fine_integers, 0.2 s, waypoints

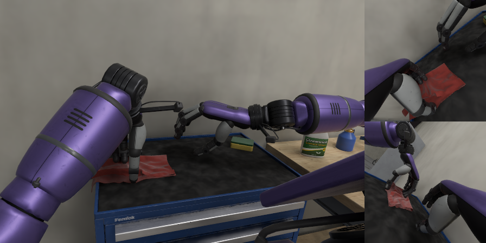R 794 259 71, 33 52 -79, 42 67 62, 70, tips 26 33 218, 37 130 219, 7 130 219, -22 131 213, -48 135 191. L 739 479 26, 1 0 -100, -100 0 -1, 98, tips 26 -20 217, 37 -145 219, 7 -143 219, -22 -142 213, -48 -145 191. Camera 12 541 431, 90 -29 -32, -29 -96 5
79366,25880,7121,7735,26965,9251,7049,2614,3339,21790,3686,12994,21934,711,13022,21904,-2161,13145,21274,-4835,13458,19138,73898,47883,2609,-22202,22159,-53,9766,2627,-2005,21737,3713,-14453,21918,707,-14328,21869,-2176,-14195,21306,-4776,-14549,19150

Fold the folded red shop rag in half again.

79373,25902,7086,7734,26972,9248,7027,2624,3392,21791,3683,12956,21931,712,12935,21900,-2158,13073,21268,-4834,13403,19137,74024,47878,2397,-22202,22165,-33,9347,2627,-2705,21737,3713,-14153,21918,707,-14328,21969,-2176,-13895,21306,-4776,-14249,19150
